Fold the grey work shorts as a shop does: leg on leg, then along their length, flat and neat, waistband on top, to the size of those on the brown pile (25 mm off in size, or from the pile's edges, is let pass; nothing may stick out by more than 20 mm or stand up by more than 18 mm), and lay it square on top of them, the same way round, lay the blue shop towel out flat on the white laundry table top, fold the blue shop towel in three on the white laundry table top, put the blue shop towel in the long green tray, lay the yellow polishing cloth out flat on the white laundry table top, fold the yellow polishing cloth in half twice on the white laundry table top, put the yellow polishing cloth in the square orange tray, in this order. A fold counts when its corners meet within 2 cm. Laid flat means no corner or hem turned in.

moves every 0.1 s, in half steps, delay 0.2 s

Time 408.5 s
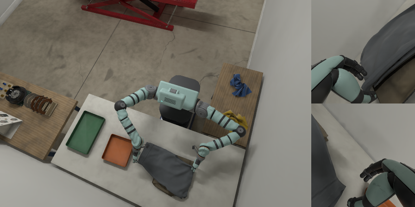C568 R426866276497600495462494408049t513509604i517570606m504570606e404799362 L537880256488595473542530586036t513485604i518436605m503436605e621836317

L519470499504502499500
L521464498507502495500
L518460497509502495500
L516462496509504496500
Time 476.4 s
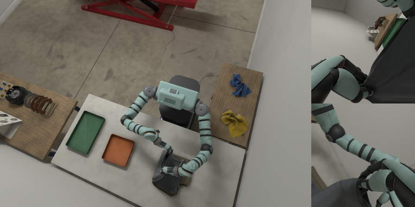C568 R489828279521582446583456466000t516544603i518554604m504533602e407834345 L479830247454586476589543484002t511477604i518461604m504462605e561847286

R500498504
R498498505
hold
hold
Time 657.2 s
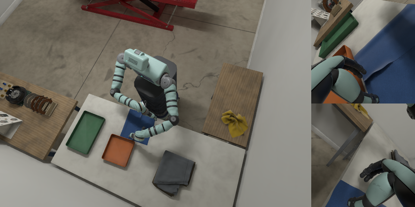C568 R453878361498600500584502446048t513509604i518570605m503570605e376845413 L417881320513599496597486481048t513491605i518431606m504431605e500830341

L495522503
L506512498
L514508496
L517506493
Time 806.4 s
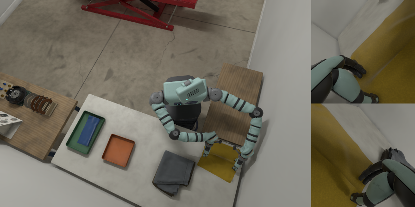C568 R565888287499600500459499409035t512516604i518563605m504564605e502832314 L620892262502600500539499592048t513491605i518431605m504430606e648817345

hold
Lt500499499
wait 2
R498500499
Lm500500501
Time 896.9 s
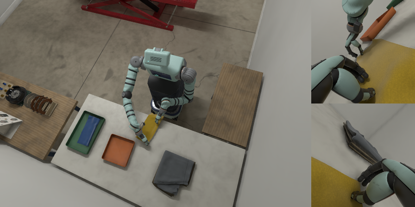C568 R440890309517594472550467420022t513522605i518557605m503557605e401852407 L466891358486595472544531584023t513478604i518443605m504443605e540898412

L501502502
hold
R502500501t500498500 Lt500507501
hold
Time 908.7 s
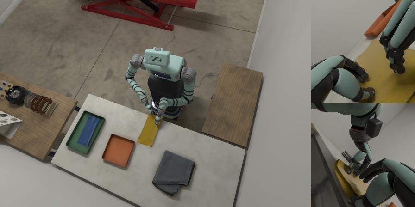C568 R450891376528574439531432433040t513513604i518566605m503566606e393893477 L464891355489595471536531588021t513477605i518443605m504443605e538897408

R501502487
R499500490 Lt501505500
R497500490
R497502490
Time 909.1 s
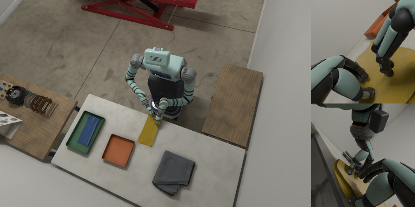C568 R451891373529574439532433433040t513513604i518566605m503566606e393893472 L464891355489595471536531588021t513477605i518443605m504443605e538897408

R498502492 Lt501505501
R496502493
R496504491
R498502492
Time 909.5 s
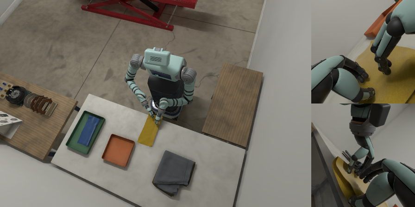C568 R451892370529574439532433433040t513513604i518566605m503566606e393893470 L464891355489595471536531588022t513478604i518443605m504443605e538897408

R501500496
hold
hold
R498498501
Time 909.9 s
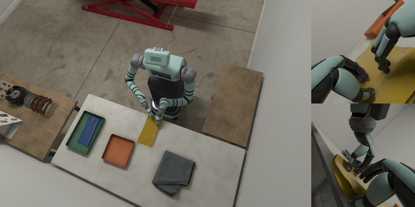C568 R450893369529574439532433433041t513513604i518566605m503566606e392893469 L464891355489595471536531588022t513478604i518443605m504443605e538897408

R498498499 L502502501
hold
Rt498500501
R499498498
Rt498501500 L502502499
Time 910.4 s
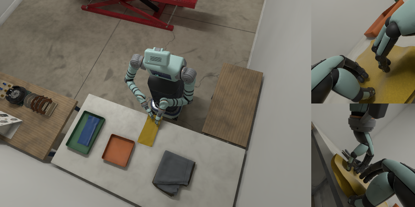C568 R450893369529574439532433433041t514513604i518566605m503566606e392893469 L465891355489595471536531588022t513478604i518443605m504443605e538897408

R499498498 L504502499t500506501
Rt497502500 L506502498
L506502498
Rt496502500 L506502498t497505500
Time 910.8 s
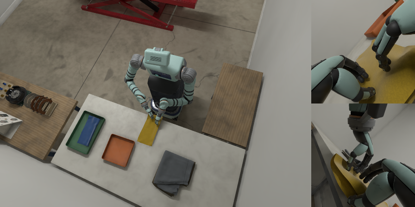C568 R450893369529574439532433433041t514512605i518566605m503566606e392892469 L465891355489595471536531588022t514478605i518443605m504443605e539897408

L508502498
Rt495502499 L507502496t496505500
Rt495503499 L507502496
Lt498499500i500502499m500501499
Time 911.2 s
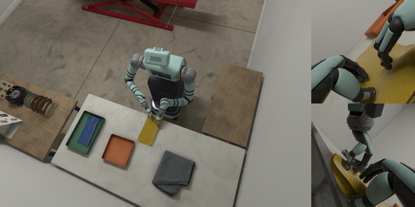C568 R450893369529574439532433433041t514512605i518566605m503566606e392892469 L466891355489595471536531588022t515478604i518443605m504443605e540897408

Rt495503499 L505502497t499493499i500505499m500503499
L505500497t500488497i500508498m500504499
Rt494503499 Lt501488497i500507498m500504499
Lt500494499
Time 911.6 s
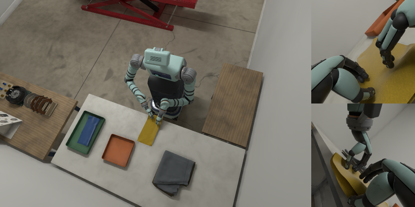C568 R450893369529574439531433433041t514512605i518566605m503566606e392893469 L467891354489595471536531588019t513476604i518445605m504444605e540897408

Rt494504499 Lt499510503i500493502m500496501
hold
Lt499509502
Rt494505500
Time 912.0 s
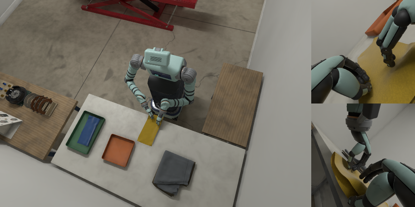C568 R450893368529574439531433433042t513512604i518566605m503566606e392893469 L467891353489595471536531588008t513469603i518450603m504447604e541897408

Lt500504500
hold
Lt500504500
Rt494505499 Lt500504501
R500498500
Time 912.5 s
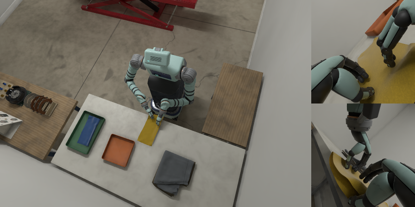C568 R450893369529574439531433433041t513512605i518566605m503566606e392893469 L467891354489595471536531588020t513477604i518444605m504443605e541897408

R503498503 Lt500504501
R502498508t494505499 Lt500504501
R502498514498502501500
R503496518498504501500t498503499 Lt500504501
R503496518500504500500t501500500 Lt500504501
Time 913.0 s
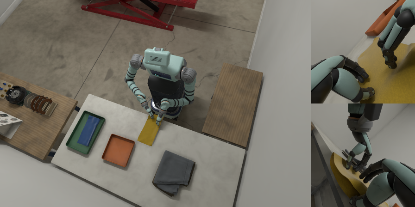C568 R450893370529574439531433433039t510514604i518566605m503566606e392893470 L467891353489595471536531588021t513477604i518444605m504443605e541897408

R499498521498506501500t504497501 L502500501
R496498524498508499500t504496501 Lt500505501
R492500525498508499500
R488502524496508499500t502498500
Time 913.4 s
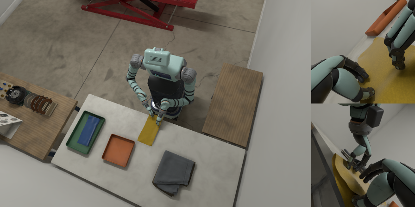C568 R450893373526573437529432433037t509516604i518566605m503566606e396895475 L467891353489595471536531588021t513477604i518444605m504443605e541897408

R487504520496508499500t501499500
R488502516498506501500
R492500510500504500500
Lt500506501
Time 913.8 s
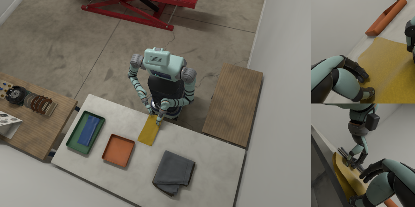C568 R447894378523572434524430433040t512513605i518566605m503566606e400896484 L467891353489595471536531588021t513477604i518444605m504443605e541897408

hold
hold
L501490502498502501500t499506501
L501480504496504501500
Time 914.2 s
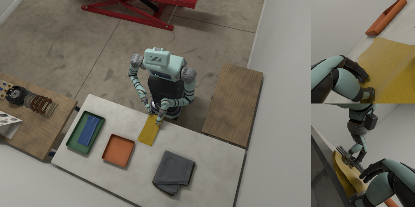C568 R446894380522572434523430432040t512513605i518566605m503566606e400896486 L467891353489595471536531588021t513477604i518444605m504443605e541897408

L503474503492508502500t500501500
L505474505489512505500t500497499
L508480508487516507500t500496499
L514488513486520510500e569486488
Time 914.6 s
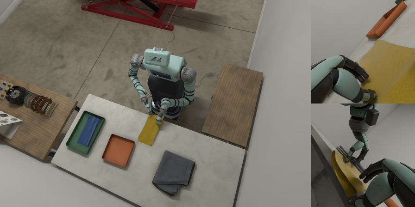C568 R446894380522572434523430432040t512513605i518566605m503566606e400896486 L467888354487594468538534586026t512482605i518444605m504443605e542896406

L521490517486520510500
L526492520486520510500
L529494523484522510500
L530494527486522510500
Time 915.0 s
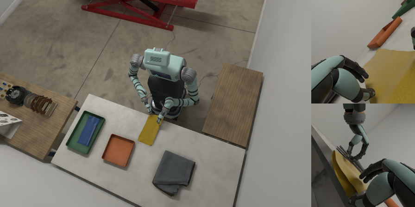C568 R446894380522572434523430432040t512513605i518566605m503566606e400896486 L470885356477589461547545576023t512479604i518444605m504443605e555894405

L527496524490516509500
L521500517493512506500
L511500510497506503500
hold
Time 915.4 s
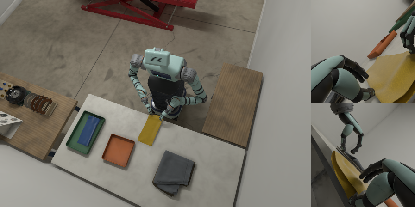C568 R447894380522572434523430432040t512513605i518566605m503566606e400896486 L476884361464583457553556563022t512479604i518443605m504443605e573888408

hold
hold
hold
L502500506497504503500t500506500i500494500m500494500
L503504512495508503500t500508500i500491500m500491500
